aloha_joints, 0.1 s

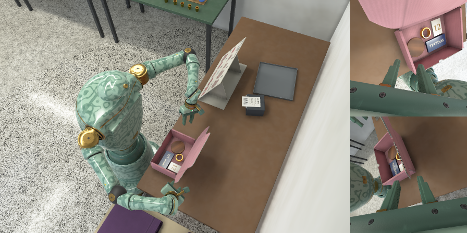R joints 79 31 -39 64 154 -142 18, 569 -202 214, -25 63 -74, 88 -17 -44, 36. L joints 102 58 -87 121 129 -89 56, 435 172 186, 0 -36 -93, -53 -79 31, 36. Torso joints 258. Base. Camera 910 -583 1715, -31 42 -85, 87 49 -7
[1.782, 1.011, -1.510, 2.110, 2.247, -1.549, 0.982, 0.33, 1.372, 0.547, -0.685, 1.120, 2.696, -2.475, 0.318, 0.33, 0.258, 0.000, 0.000, 0.000]

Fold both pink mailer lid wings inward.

[1.734, 1.040, -1.441, 1.944, 2.386, -1.590, 0.653, 0.33, 1.380, 0.537, -0.693, 1.095, 2.715, -2.496, 0.294, 0.33, 0.258, 0.000, 0.000, 0.000]
